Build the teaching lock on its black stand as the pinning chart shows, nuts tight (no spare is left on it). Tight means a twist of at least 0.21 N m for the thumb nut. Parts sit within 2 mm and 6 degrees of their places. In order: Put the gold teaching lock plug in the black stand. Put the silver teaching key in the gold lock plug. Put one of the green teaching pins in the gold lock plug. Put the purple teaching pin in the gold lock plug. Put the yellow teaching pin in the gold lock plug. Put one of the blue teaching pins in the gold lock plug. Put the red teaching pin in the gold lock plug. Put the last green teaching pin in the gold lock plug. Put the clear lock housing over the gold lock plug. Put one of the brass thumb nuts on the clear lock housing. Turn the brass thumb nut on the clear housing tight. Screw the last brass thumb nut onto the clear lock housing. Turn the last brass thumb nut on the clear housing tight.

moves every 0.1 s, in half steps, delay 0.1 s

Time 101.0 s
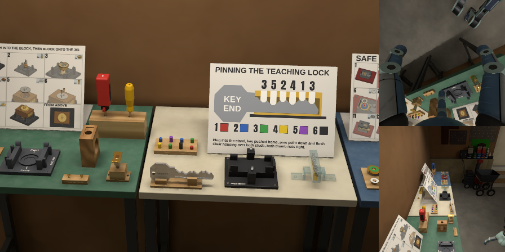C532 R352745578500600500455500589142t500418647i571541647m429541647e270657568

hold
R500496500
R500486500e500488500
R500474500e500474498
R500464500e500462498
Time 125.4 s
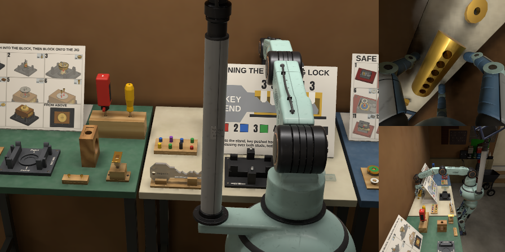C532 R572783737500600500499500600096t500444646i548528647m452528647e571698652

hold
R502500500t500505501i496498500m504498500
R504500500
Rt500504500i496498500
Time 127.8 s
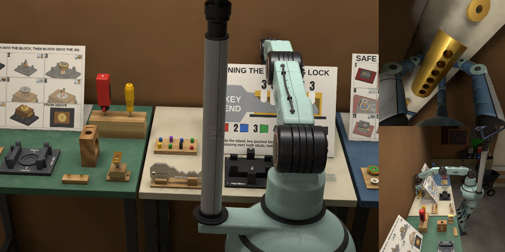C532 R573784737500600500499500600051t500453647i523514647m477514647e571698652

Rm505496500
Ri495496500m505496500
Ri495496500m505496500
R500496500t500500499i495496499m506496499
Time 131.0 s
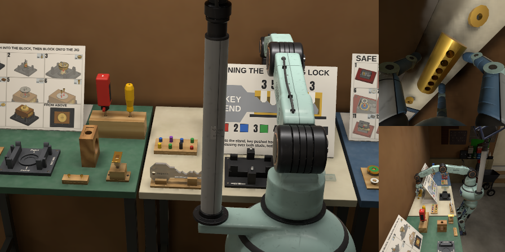C532 R572782734500600500499500600092t500446647i547527646m453527647e571690651

R500518500
R500512500
hold
hold
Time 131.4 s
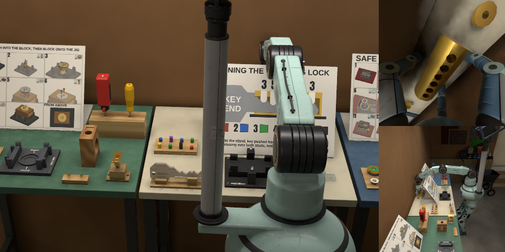C532 R572785734500600501499499600092t500446647i547527646m453527647e571693652

Rt500504500i495498500m504498500
hold
Ri495497500
Rt500504500i495497500m505498500
Rt500504499m504498500
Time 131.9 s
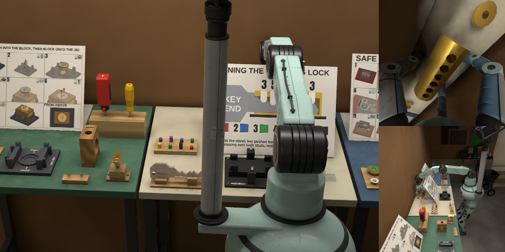C532 R572785734500600501499499600085t500450647i543525646m455526646e571693652

Rt500504499i496497500m504497500
Rt500505500i496497500m504497500
Rt500505500i496498500m504497500
Rt500505500i496498500m504498500
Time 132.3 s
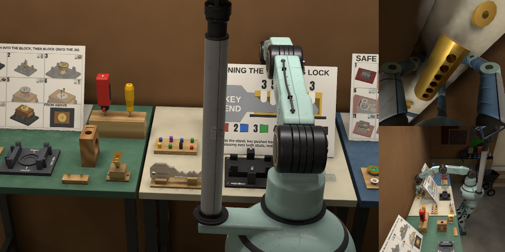C532 R572785734500600501499499600076t500455646i539522646m459524646e571693652

Rt500505500i496498500m504498500
Rt500504500i496498500m504498500
Rt500504500i496498500m504498500
Rt500504500i496498500m499500500
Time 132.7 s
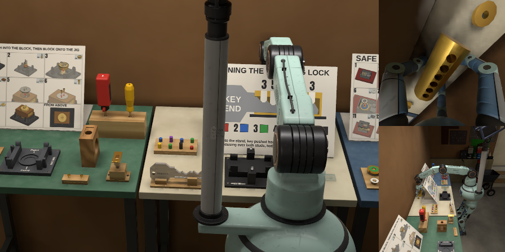C532 R572785734500600501499499600067t500461646i535520646m462522646e571693652

Rt500499500i496498500
Rt500499500i496498500
Rt500507499i492495499m510494499
Rt500522494i476486491m527485492
Rt500534486i463478479m541477480
Rt500535484i464477476m538476478
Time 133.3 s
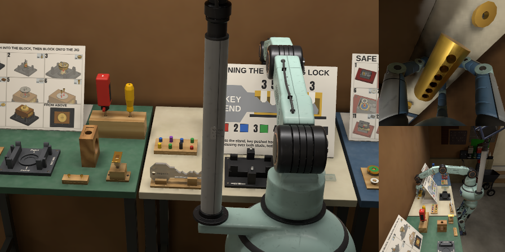C532 R572785734500600500499500600050t500464646i524518645m474519645e571693652

Rt500539482i470476477m530477479
Rt500528487i483484489m517484489
Rt500524489i485491493m514485492
Rt500523490i488496497m512481491
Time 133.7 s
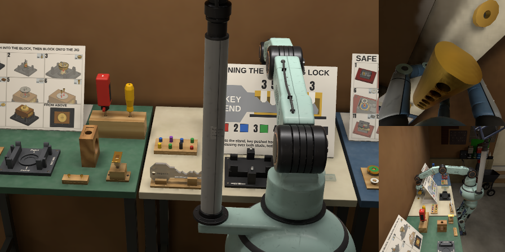C532 R572786734500600500499500600001t500487639i499499631m498511635e571693652

Rt500519493i491500500m514481488
Rt500517495i494502502m512481490
Rt500520491i490500498m515479485
Rt500521488i489500496m516477482
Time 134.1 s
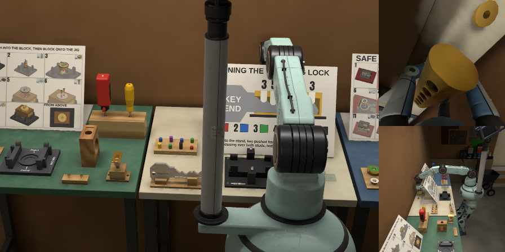C532 R572785734500600500499500600002t500488643i497499634m498511639e571693652

Rt500519490i492503498m513478485
Ri493504499
Ri493505499m513477484
Rt500509495i502502504m506487493
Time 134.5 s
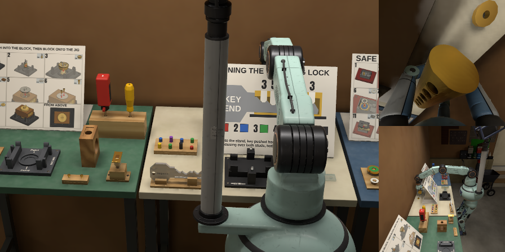C532 R572785734500600500499500600003t500489644i495499635m498512640e571693652

Rt500492501i519510512m485506504
Rt500488502i519509512m480503507
Rt500488502i520509511m476500507
Rt500491503i522510508m476498506
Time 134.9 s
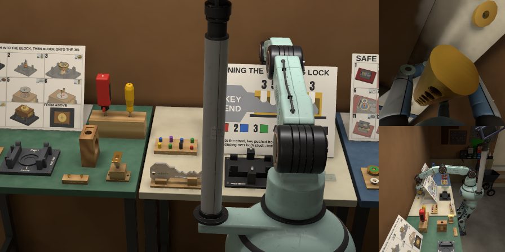C532 R572785734500600501499499600020t500480645i510507645m485515645e571693652

Rt500499503i521510506m485496504
Rt500510501i517509504m498496502
hold
Ri488494496
